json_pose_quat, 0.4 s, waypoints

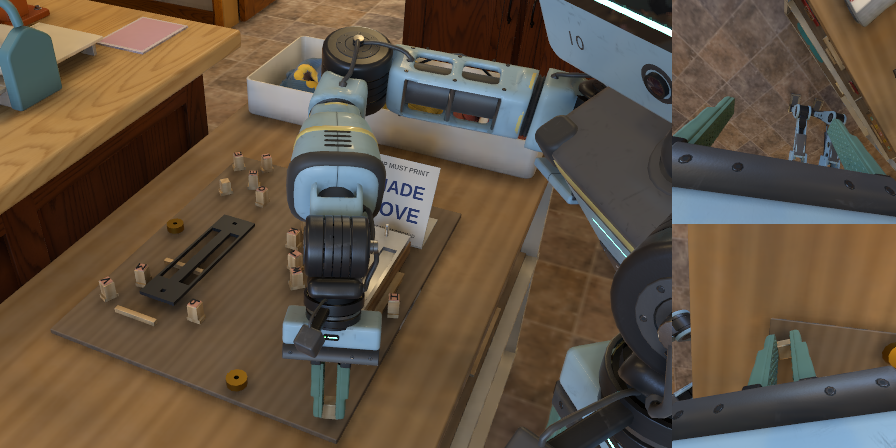R 490 -72 35, 9 26 -96, 95 -32 0, 15. L 414 307 329, 0 0 -100, 0 -100 0, 110. Base. Camera 630 496 737, -20 -78 -59, -97 23 2
{"right": {"position": [0.490, -0.072, 0.035], "rotation": [0.082, -0.804, -0.578, -0.113], "gripper": 0.015}, "left": {"position": [0.414, 0.307, 0.329], "rotation": [0.000, 1.000, 0.000, 0.000], "gripper": 0.110}, "base": [0.000, 0.000, 0.000]}

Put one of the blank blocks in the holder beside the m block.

{"right": {"position": [0.488, -0.082, 0.047], "rotation": [0.077, -0.810, -0.571, -0.112], "gripper": 0.009}}
